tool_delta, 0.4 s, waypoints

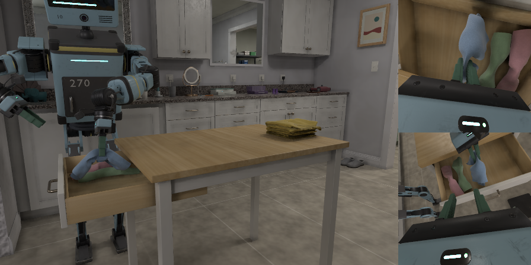R -574 133 950, 68 69 24, 34 0 -94, 42. L -362 250 955, -2 96 -26, -44 23 87, 9. Base. Camera 1017, 0 18 98, 100 1 0

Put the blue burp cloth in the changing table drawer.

R500500500 L496507528501477500499 B500500500
